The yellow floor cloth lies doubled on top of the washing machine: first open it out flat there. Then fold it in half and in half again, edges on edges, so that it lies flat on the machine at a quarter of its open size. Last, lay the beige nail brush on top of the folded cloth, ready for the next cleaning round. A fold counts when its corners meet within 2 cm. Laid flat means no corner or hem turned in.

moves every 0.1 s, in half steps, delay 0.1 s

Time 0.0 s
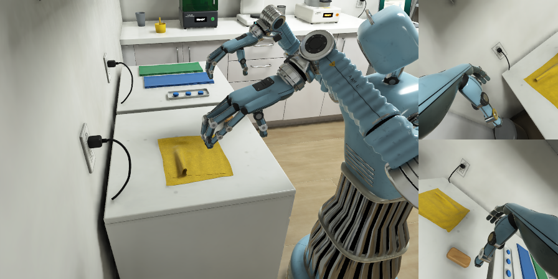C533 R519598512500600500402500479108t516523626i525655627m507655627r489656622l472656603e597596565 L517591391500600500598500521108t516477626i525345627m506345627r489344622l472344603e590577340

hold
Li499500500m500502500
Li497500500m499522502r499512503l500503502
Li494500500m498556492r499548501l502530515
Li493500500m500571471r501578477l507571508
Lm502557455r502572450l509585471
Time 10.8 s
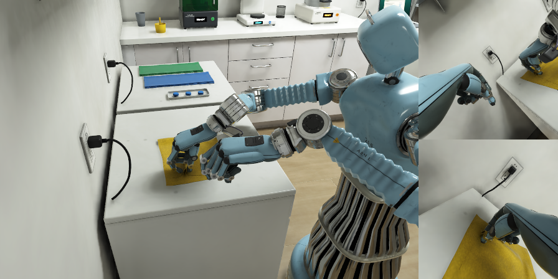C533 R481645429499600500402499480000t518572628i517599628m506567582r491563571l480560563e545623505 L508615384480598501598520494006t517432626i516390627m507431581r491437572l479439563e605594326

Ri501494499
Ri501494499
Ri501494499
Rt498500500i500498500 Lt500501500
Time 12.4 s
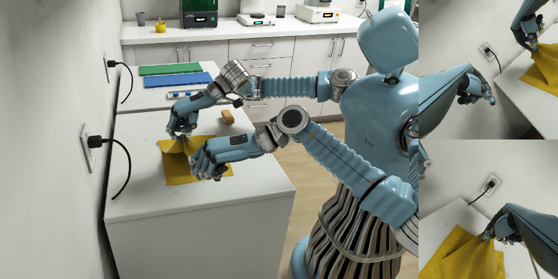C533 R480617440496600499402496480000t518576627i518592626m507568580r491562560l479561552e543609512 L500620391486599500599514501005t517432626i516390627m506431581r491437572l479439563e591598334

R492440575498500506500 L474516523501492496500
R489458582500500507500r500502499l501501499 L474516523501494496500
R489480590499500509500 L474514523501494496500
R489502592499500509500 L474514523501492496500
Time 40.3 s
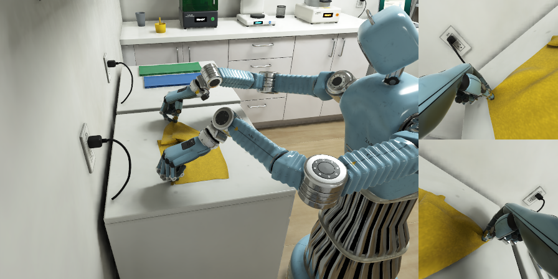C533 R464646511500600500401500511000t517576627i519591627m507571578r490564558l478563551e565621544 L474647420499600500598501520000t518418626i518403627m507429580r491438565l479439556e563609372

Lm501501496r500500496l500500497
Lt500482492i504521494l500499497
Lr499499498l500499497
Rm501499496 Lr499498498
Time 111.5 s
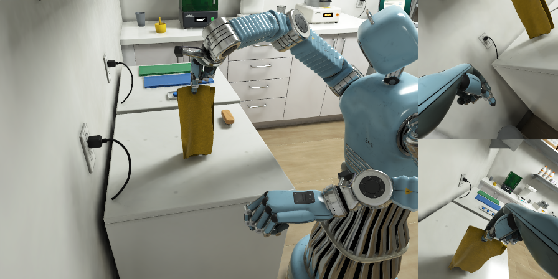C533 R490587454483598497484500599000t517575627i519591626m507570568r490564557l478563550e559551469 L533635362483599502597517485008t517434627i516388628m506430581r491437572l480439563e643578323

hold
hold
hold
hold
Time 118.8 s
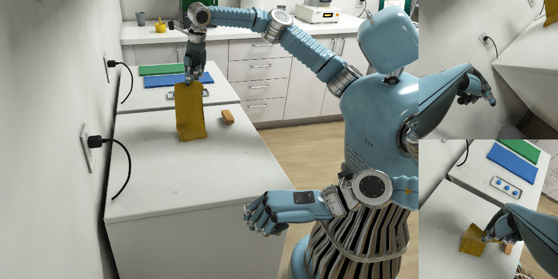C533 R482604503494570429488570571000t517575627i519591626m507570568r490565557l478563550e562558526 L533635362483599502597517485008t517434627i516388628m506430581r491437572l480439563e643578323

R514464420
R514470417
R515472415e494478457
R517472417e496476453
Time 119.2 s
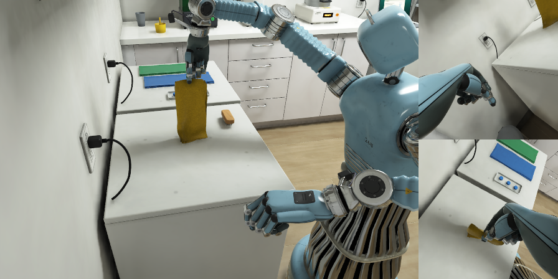C533 R485596485494571429488570571000t517575627i519591626m507570568r490565557l478563550e560553517 L533635362483599502597517485008t517434627i516388628m506430581r491437572l480439563e643579323

R515474418
R514474417
R512476423
R513480436
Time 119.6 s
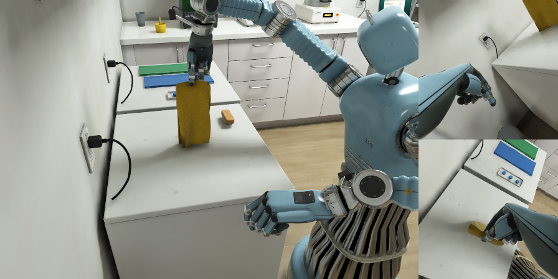C533 R488591469494571429489570571000t517575627i519591626m507570568r490565557l478563550e559551509 L533635362483599502597517485008t517434627i516388628m506430581r491437572l480439563e643579323

R510486458
hold
R499498497
hold
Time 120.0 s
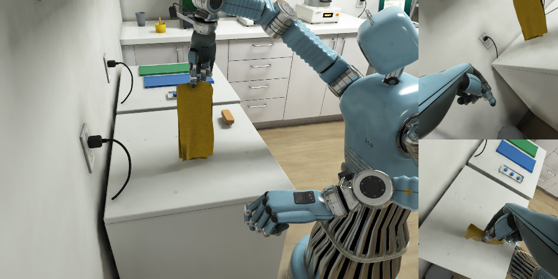C533 R489588459494571429489570571000t517575627i519591626m507570568r490565557l478563551e558549502 L533635362483599502597517485008t517434627i516388628m506430581r491437572l480439563e643579323

hold
hold
hold
hold
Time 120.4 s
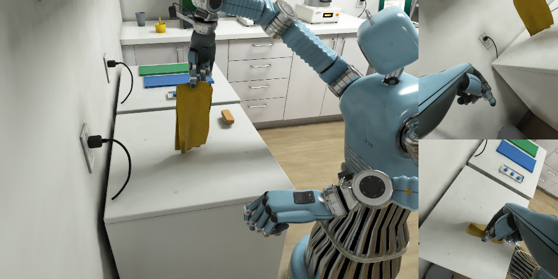C533 R489588459494570429488570570000t517575627i519591626m507570568r490565557l478563550e558549502 L533635362483599502597517485008t517434627i516388628m506430581r491437572l480439563e643579323

hold
hold
hold
Lm499500500
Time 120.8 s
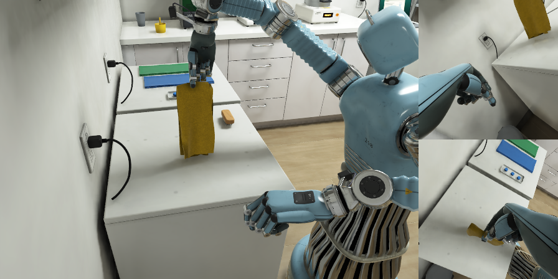C533 R489588459494570429488570570000t517575627i519591626m507570568r490565557l478563550e558550502 L533635362483599502597517485008t517434627i516388628m506430581r491437572l480439563e643579323

R502498501
hold
hold
hold
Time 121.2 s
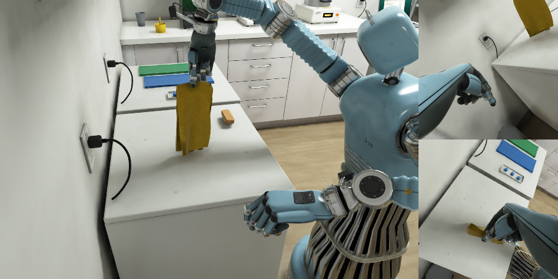C533 R489588459494570429488570570000t517575627i519591626m507570568r490565557l478563550e558549502 L533635362483599502597517485008t517434627i516388628m505430581r491437572l480439563e643579323

Lm501501500
hold
hold
hold
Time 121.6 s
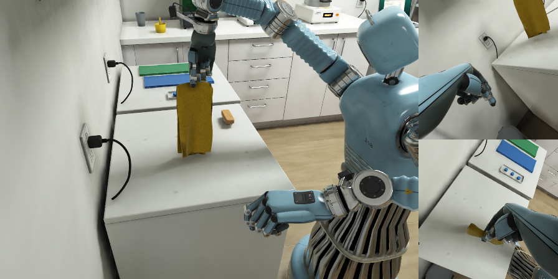C533 R489588459494570429488570570000t517575627i519591626m507570568r490565557l478563550e558549502 L533635362483599502597517485008t517434627i516388628m506431581r491437572l480439563e643579323

hold
hold
hold
hold
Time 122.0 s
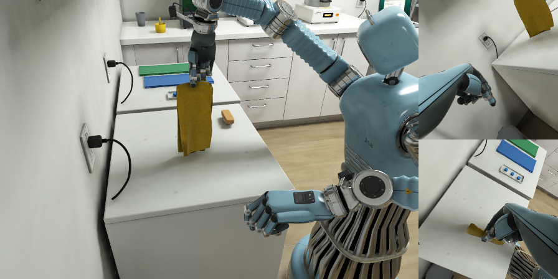C533 R489588459494570429488570570000t517575627i519591626m507570568r490565557l478563550e558549502 L533635362483599502597517485008t517434627i516388628m506431581r491437572l480439563e643579323

hold
hold
hold
hold
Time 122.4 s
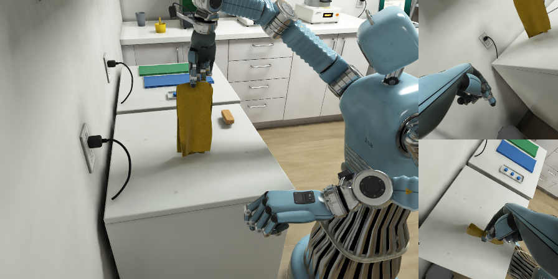C533 R489588459494570429488570570000t517575627i519591626m507570568r490565557l478563550e558549502 L533635362483599502597517485008t517434627i516388628m506431581r491437572l480439563e643579323

hold
hold
hold
hold
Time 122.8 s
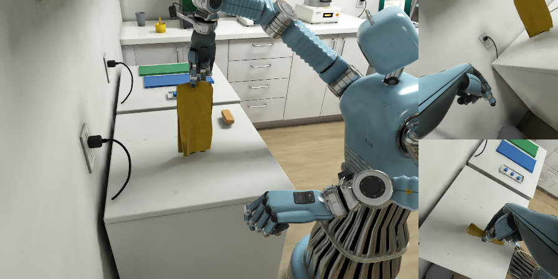C533 R489588459494570429488570570000t517575627i519591626m507570568r490565557l478563550e558549502 L533635362483599502597517485008t517434627i516388628m506431581r491437572l480439563e643579323

hold
hold
hold
hold
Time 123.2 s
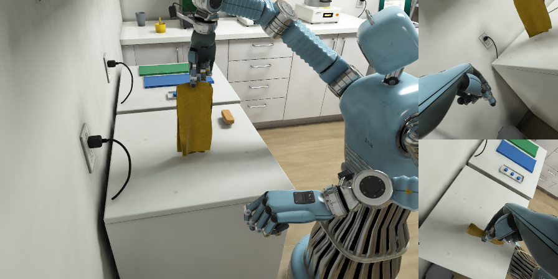C533 R489588459494570429488570570000t517575627i519591626m507570568r490565557l478563550e558549502 L533635362483599502597517485008t517434627i516388628m506431581r491437572l480439563e643579323

hold
hold
hold
hold
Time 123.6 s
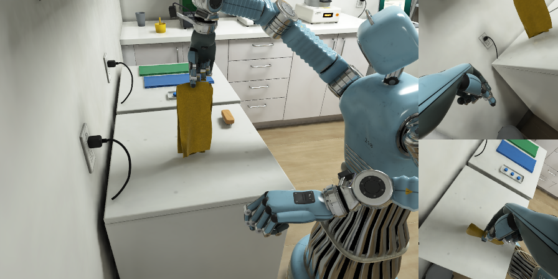C533 R489588459494570429488570570000t517575627i519591626m507570568r490565557l478563550e558549502 L533635362483599502597517485008t517434627i516388628m506431581r491437572l480439563e643579323

hold
hold
hold
hold
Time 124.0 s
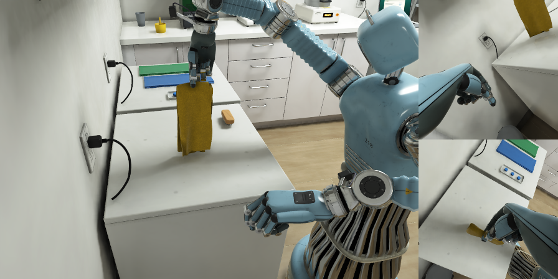C533 R489588459494570429488570570000t517575627i519591626m507570568r490565557l478563550e558549502 L533635362483599502597517485008t517434627i516388628m506431581r491437572l480439563e643579323

hold
hold
hold
hold
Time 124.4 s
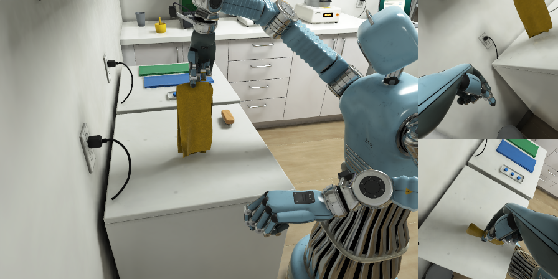C533 R489588459494570429488570570000t517575627i519591626m507570568r490565557l478563550e558549502 L533635362483599502597517485008t517434627i516388628m506431581r491437572l480439563e643579323

R499502504503500499500
R496510527515496503500
R492520550527492507500e506492509
R490530564530490506500
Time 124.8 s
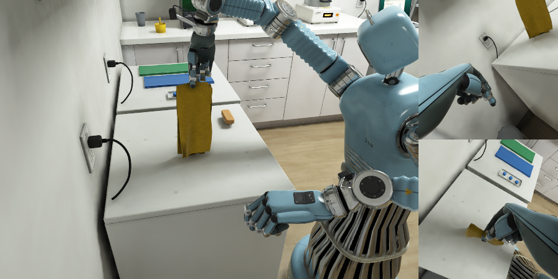C533 R488591465494578437485562577000t517575627i519591626m507570568r490565557l478563550e559549503 L533635362483599502597517485008t517434627i516388628m506431581r491437572l480439563e643579323

R488540570527492507500
R488552574517496504500
R488558574
R489560575
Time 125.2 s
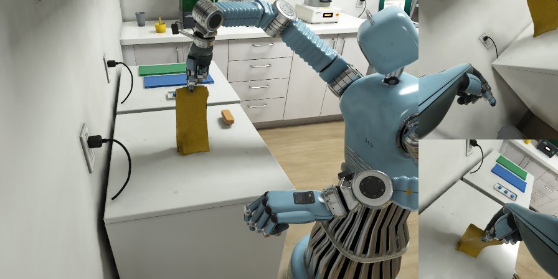C533 R486602481494585447480551584000t517575627i519591626m507570568r490565557l478563550e560552513 L533635362483599502597517485008t517434627i516388628m506431581r491437572l480439563e643579323

R489560572e507520549
R489562572
R489562572
R488562574
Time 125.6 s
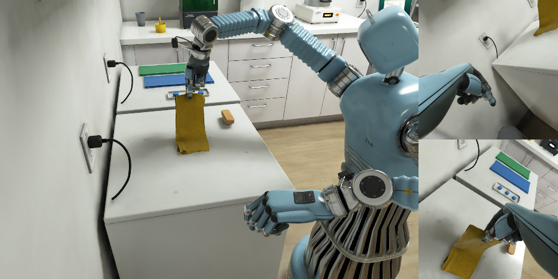C533 R483616498495585447480551584000t517575627i519591626m507570568r490565557l478563550e561558524 L533635362483599502597517485008t517434627i516388628m506431581r491437572l480439563e643578323

R489560572
R490560574
R489562572
R489562572e502522521
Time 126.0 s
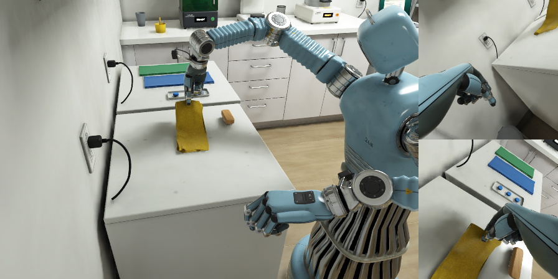C533 R480630514495585447480551584000t517575627i519591626m507570568r490565557l478563550e562565532 L533635362483599502597517485008t517434627i516388628m506431581r491437572l480439563e643578323

R490558571e502522518
R491550562
R492542553
R494522530
